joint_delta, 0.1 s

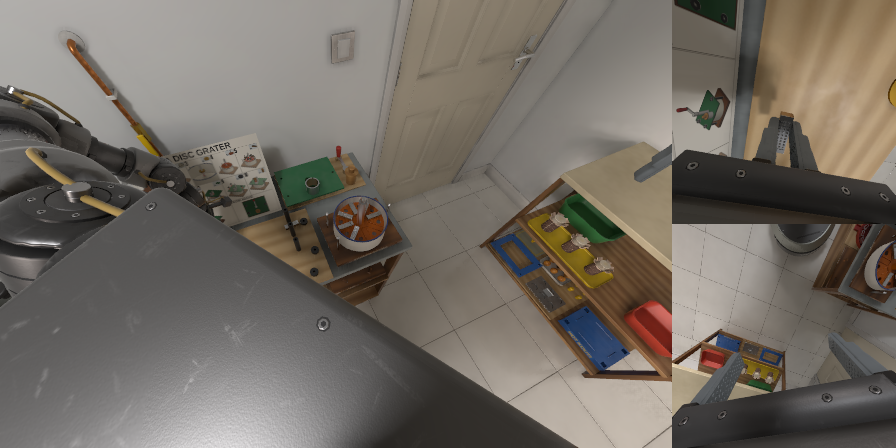R joints 131 25 -130 84 -75 38 141, 577 -290 537, 0 0 -100, 0 100 0, 110. L joints 59 86 -120 105 -31 -15 -115, 219 574 94, 1 0 -100, -58 -81 -1, 15. Torso joints 913. Base. Head 32 59. Camera 108 36 813, 43 27 -86, 53 -85 0

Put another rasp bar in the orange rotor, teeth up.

R499498499496500501498500 L545535549564392488523493 B500500500 E500500
